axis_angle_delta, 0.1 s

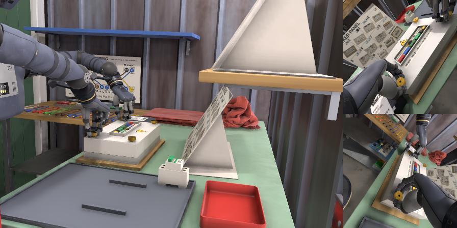R 433 -16 922, 1 0 -100, 21 98 0, 18, tips 16 30 124, 23 63 125, 5 64 125, -10 43 56, -22 42 51. L 467 256 921, 0 0 -100, -85 52 0, 18, tips 16 -30 124, 24 -62 125, 6 -64 125, -10 -42 56, -22 -42 51. Base. Camera 774 -968 1192, -8 98 -19, 99 9 5

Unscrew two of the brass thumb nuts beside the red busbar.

right position: 0.0 0.1 0.0; rotation: 0.00 0.00 1.00 19.0; gripper: 0.4; thumb: -0.1 1.4 -0.4; index: -0.1 -0.6 -0.2; middle: 0.1 -0.7 -0.3; ring: 0.0 0.1 0.0; little: 0.0 0.0 0.0
left position: 0.0 0.2 0.0; rotation: 0.00 0.03 1.00 18.5; gripper: 0.3; thumb: 0.1 -1.3 -0.4; index: -0.1 0.7 -0.2; middle: 0.0 0.8 -0.3; ring: 0.0 0.0 0.0; little: 0.1 0.1 0.1
base: 0.0 0.0 0.0
